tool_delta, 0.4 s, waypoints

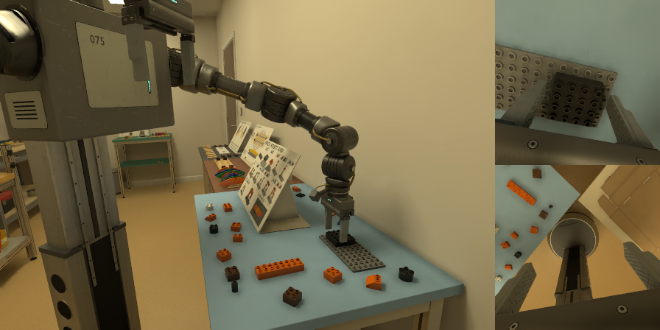R -130 -48 459, 0 100 0, -38 0 -93, 110. L 258 397 748, 0 100 0, -22 0 98, 76. Camera 439, -1 23 97, 100 3 0

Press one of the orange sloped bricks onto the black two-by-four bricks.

R500500500 L566495471500500473476
